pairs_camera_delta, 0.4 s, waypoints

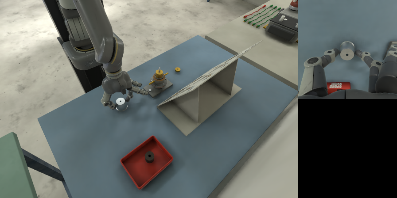R -128 12 728, -1 60 80, 82 -46 35, 49, tips 0 -38 176, 30 123 159, 0 35 178, -30 121 160. Camera 631, 1 -60 -80

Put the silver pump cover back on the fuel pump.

position x=+0 y=+0 z=+0 rotation rx=+0.1 ry=-0.1 rz=+0.0 grip=-19 thumb thumb_x=+0 thumb_y=+9 thumb_z=-2 index index_x=+0 index_y=-7 index_z=+6 middle middle_x=+0 middle_y=-14 middle_z=-4 ring ring_x=+0 ring_y=-6 ring_z=+5
